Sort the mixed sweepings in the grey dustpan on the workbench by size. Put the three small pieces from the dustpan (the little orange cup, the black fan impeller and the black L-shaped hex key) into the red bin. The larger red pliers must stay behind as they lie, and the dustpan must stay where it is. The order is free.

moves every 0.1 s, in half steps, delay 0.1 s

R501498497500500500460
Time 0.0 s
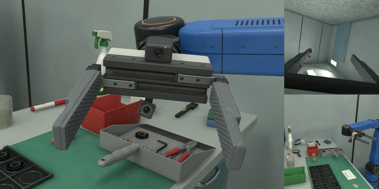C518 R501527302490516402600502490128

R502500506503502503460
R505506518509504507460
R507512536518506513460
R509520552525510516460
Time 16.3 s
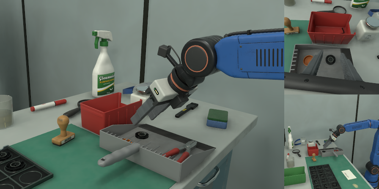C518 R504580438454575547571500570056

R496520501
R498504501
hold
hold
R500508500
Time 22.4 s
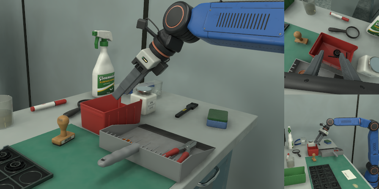C518 R488565450441578522535501594050

R529514442501462502500
R531516441501462502500
R532518443501460502500
R531516441501460502500
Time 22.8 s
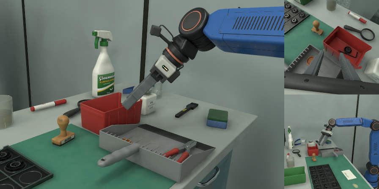C518 R494569439436577506509500600050

R529520442499462503500
R525524441498464501500
R506538448500468500500
R485548456500476500500
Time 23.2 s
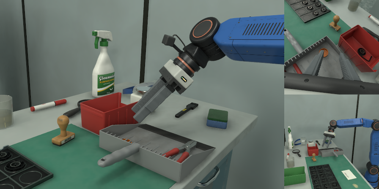C518 R499574427436576489483500599050

R476546471
R478532483500496500500
R486512492
R495502498
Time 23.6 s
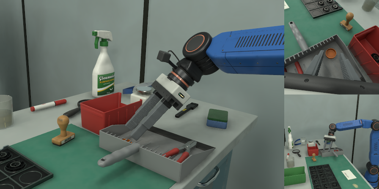C518 R495583422437576484475500597050

hold
hold
R493504494
R486512492
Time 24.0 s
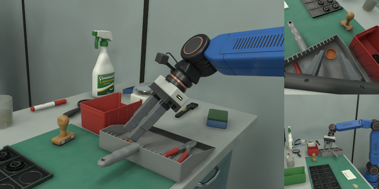C518 R495583422437576484475500597050

R479518491
R480518493
R483516494
R487512494
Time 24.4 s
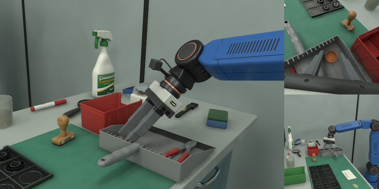C518 R491588421437576484475500597050

hold
R499500496
hold
hold
R499496498500500500460
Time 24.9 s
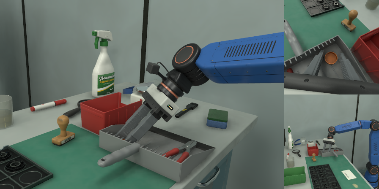C518 R490589421437576484475500597050

R499496498500500500460
R501496497500500500460
hold
hold
R499496498500500500461
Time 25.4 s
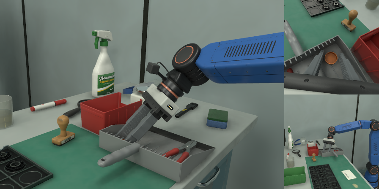C518 R490589421437576484475500597039

R502494499
R513480501
R527462505
R546440508
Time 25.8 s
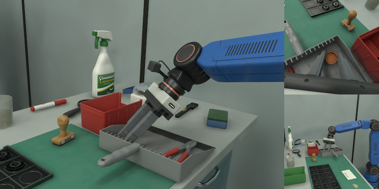C518 R492586421437576484475500597039

R554424513500502500500
R540410515499512498500
R515410518501524497500
R488430526501534497500
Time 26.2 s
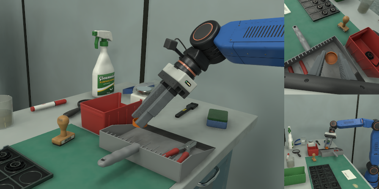C518 R500570425436576489483501599039

R469454537499538498500
R456476547499540498500
R452486553499542498500
R451492555501542497500
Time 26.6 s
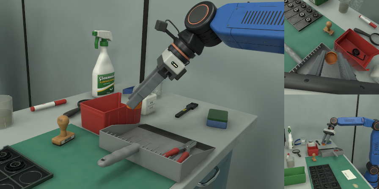C518 R492564434438578506511501599039

R449494556501540497500
R449496556501540497500
R451500555501540497500
R455496551502540499500
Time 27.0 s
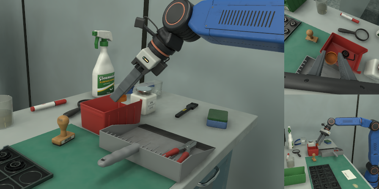C518 R482564446444579523538501592039

R458496548502536499500
R469496536500526500500
R479498523500518500500
R491494510
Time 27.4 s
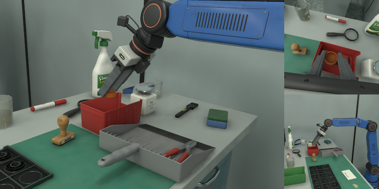C518 R475564455450580533556501583039

R496494501502504499500
hold
hold
hold
